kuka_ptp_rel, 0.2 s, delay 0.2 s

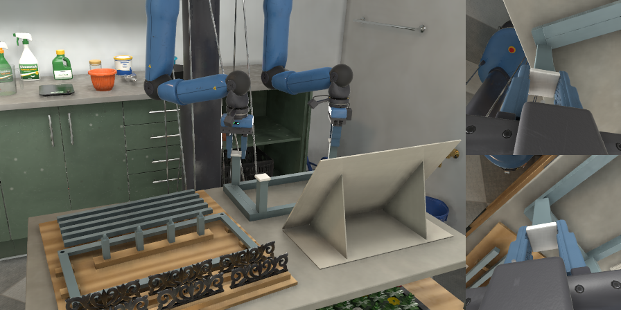R joints -24 -15 121 0 -106 -118, 315 -110 978, 0 0 -100, 62 79 0, 33. L joints 6 -8 115 0 -107 47, 380 246 979, 0 0 -100, 79 -61 0, 34. Torso joints 845. Base. Camera 1412 -826 1492, -78 50 -37, 53 85 2

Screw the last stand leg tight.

R: PTP_REL {A1 -0.03, A2 0.04, A3 -0.04, A4 0.07, A5 -0.04, A6 20.99}
R: GRIP(0.0)
L: GRIP(0.0)
